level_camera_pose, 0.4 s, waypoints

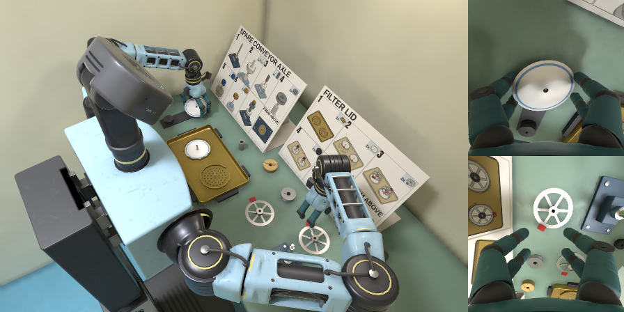R 240 866 478, 0 100 0, -76 0 -64, 50, tips 19 -33 131, 19 34 131, -19 34 131, -19 -34 131. L -151 940 1007, 0 100 0, 75 0 -66, 81, tips 19 48 131, 19 -49 131, -19 -49 131, -19 49 131. Base. Camera 967, 0 78 62, 100 0 0
R560716369500600500424500436050t500500500i500500500m500500500r500500500 L462735502500600500575500434081t500500500i500500500m500500500r500500500 B500500500

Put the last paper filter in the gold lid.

R558731362500600500452500412048t500500499i500498499m500498499r500502499 L464726495500600500575500434079t500499500m500501500r500499500
